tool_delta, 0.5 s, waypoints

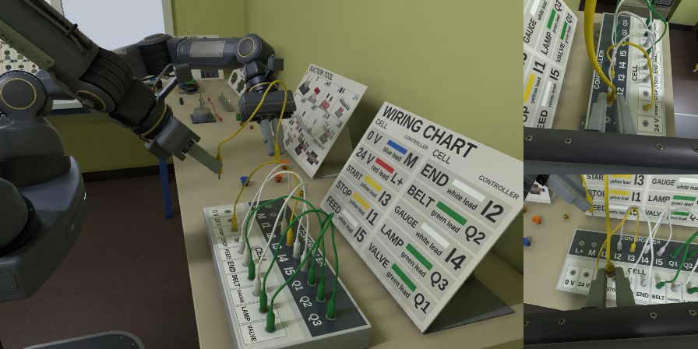R -89 267 622, 63 71 32, 47 -2 -88, 11. L 28 281 729, 19 76 -62, -96 0 -29, 10. Base. Camera 1267, 0 42 91, 100 0 0

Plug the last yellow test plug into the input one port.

R447500559500500500489 L457500554500500500490 B500500500
